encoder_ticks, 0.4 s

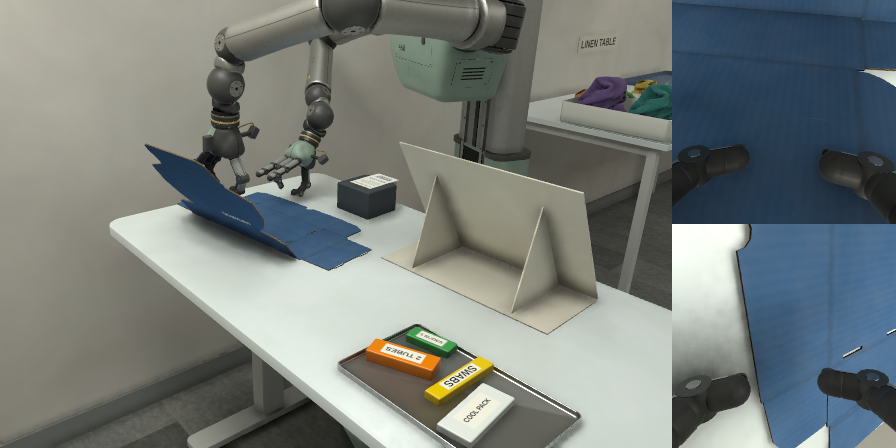R joints 46 71 -100 131 -5 -44 75, 396 -202 782, 51 26 -82, 73 38 57, 40, tips 0 -30 129, 23 100 131, 0 28 131, -23 100 132. L joints 99 16 -115 78 -63 13 92, 612 74 904, 5 -9 -99, -46 88 -10, 41, tips 0 30 129, 23 -99 132, 0 -28 130, -23 -101 130. Torso joints 744. Base. Camera 822 1363 1361, -32 -87 -38, -94 34 2
2572,2857,909,3535,1992,1551,2897,40,0,-30,129,23,100,131,0,28,131,-23,100,132,3178,2232,739,2939,1326,2197,3090,41,0,30,129,23,-99,132,0,-28,130,-23,-101,130,744,0,0,2048

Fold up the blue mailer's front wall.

2566,2850,907,3526,2003,1552,2888,40,0,-29,129,23,103,128,0,29,130,-23,103,128,3171,2227,733,2917,1331,2199,3076,41,0,30,129,23,-103,128,0,-28,131,-23,-103,128,744,0,0,2048
